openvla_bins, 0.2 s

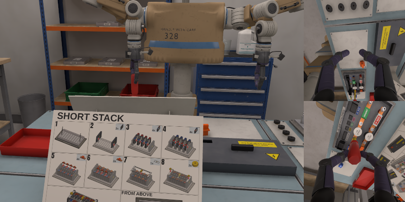R -80 -99 1278, -1 95 32, 27 31 -91, 25, tips 0 -21 146, 0 20 146. L 458 -70 1194, -1 95 32, -13 32 -94, 24, tips 0 20 146, 0 -20 146. Base. Camera 537, 1 -95 -32

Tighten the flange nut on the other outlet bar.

128 128 128 128 128 128 62 128 123 128 128 132 128 128 128 128 128 128 128 49 128 128 128 128 128 128 128 128 128
